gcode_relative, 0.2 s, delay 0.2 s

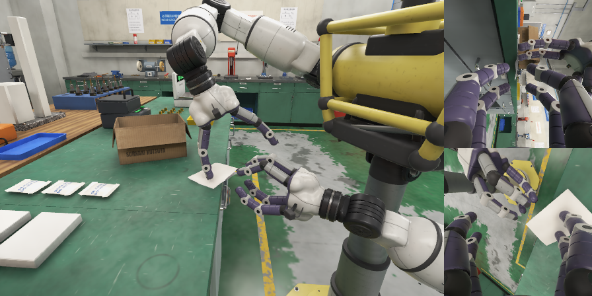R 434 -196 77, -46 7 -89, 88 -14 -46, 202, tips 29 -117 235, 29 116 234, -29 117 234, -29 -116 235. L 419 -149 3, 63 -78 0, 0 0 100, 42, tips 30 33 234, 29 -34 235, -29 -33 234, -29 34 235. Camera 697 477 376, -27 -89 -36, -96 29 1

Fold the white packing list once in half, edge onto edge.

T1 G91 G1 X-2.4 Y1.2 Z0.2
T2 G91 G1 X0.0 Y0.0 Z0.0 A0.0 B0.0 C0.0 S41.3
